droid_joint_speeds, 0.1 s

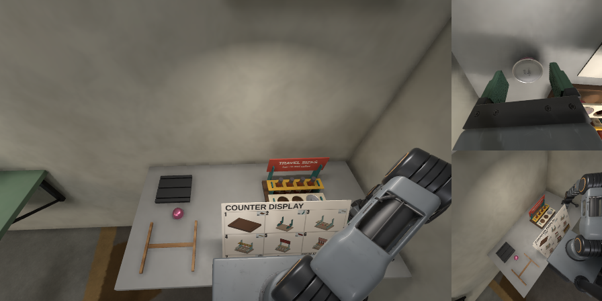R joints 54 57 95 0 28 109, 338 -379 831, 0 0 -100, -29 96 0, 76. Torso joints 592. Base. Camera 19 164 1620, 68 -2 -73, -3 -100 0

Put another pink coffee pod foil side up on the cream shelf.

[-0.01, 0.15, -0.08, 0.00, -0.06, 0.01, 0.19, 0.000, 0.000, 0.000, 0.00]
